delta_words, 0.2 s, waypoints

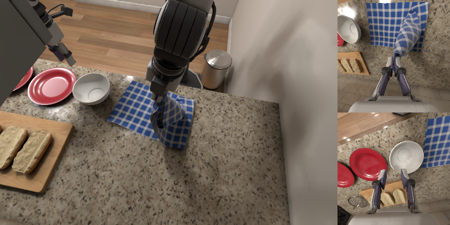R -356 438 432, 0 100 0, 89 0 -46, 37. L -25 384 247, -21 98 8, 91 22 -34, 3. Camera 632, 1 89 45, 100 -1 0

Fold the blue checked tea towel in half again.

R right 0 L right 21 up 14 near 5 tipnear 1 ccw 1 tipright 1 open 3
